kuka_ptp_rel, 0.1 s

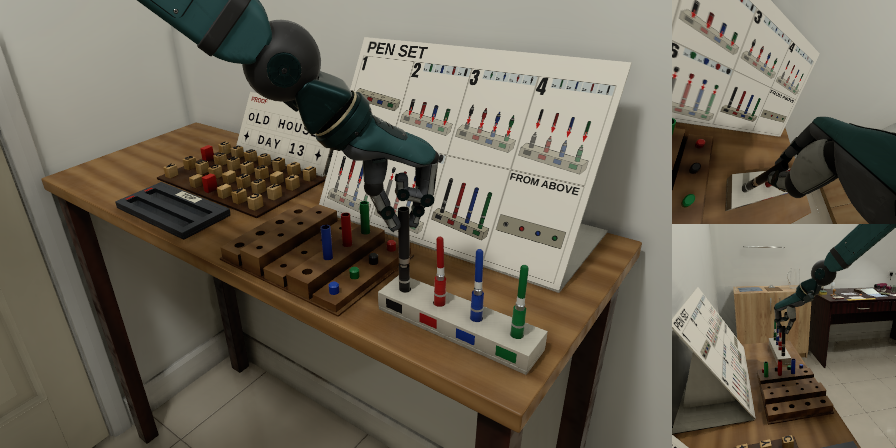R joints 20 34 99 6 0, 658 -201 931, 5 -2 -100, 94 -34 6, 2, tips 16 34 124, 16 56 126, 7 45 62. Torso joints 605. Camera 322 -692 1257, 39 78 -48, 88 -48 -7

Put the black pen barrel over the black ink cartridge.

PTP_REL {A1 -0.01, A2 0.17, A3 0.00, A4 -0.16, A5 0.01}
GRIP(0.0)
